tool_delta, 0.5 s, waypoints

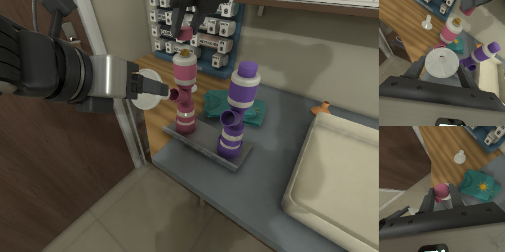R -9 100 401, -28 82 50, 87 0 49, 34. L -85 172 284, 44 58 69, 89 -22 -40, 75. Base. Head -15 43. Camera 393, 0 68 73, 100 0 0

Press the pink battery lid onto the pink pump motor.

R496501505500501500490 L500500500500500500490 B500500500
